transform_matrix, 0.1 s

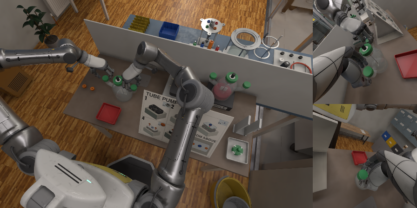R 563 85 153, -1 -1 -100, -75 67 0, 27, tips 15 28 134, 26 72 135, 7 71 135, -11 47 60. L 561 262 168, -2 1 -100, -40 92 1, 44, tips 14 -21 134, 26 -81 136, 7 -81 135, -11 -44 71. Base. Camera 185 -205 931, 38 16 -91, 35 -94 -2
right matrix: -0.666 -0.746 -0.009 0.563 -0.746 0.666 -0.005 0.085 0.010 0.003 -1.000 0.153; gripper: 0.027; thumb: 0.015 0.028 0.134; index: 0.026 0.072 0.135; middle: 0.007 0.071 0.135; ring: -0.011 0.047 0.060
left matrix: -0.918 -0.397 -0.015 0.561 -0.397 0.918 0.007 0.262 0.011 0.012 -1.000 0.168; gripper: 0.044; thumb: 0.014 -0.021 0.134; index: 0.026 -0.081 0.136; middle: 0.007 -0.081 0.135; ring: -0.011 -0.044 0.071
base: 0.000 0.000 0.000

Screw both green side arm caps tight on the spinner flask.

right matrix: -0.665 -0.747 -0.008 0.563 -0.747 0.665 -0.005 0.085 0.009 0.002 -1.000 0.153; gripper: 0.012; thumb: 0.014 0.055 0.125; index: 0.024 0.056 0.130; middle: 0.007 0.060 0.131; ring: -0.011 0.046 0.060
left matrix: -0.753 -0.658 0.000 0.561 -0.658 0.753 0.000 0.260 0.000 0.000 -1.000 0.168; thumb: 0.014 -0.020 0.135; index: 0.026 -0.081 0.135
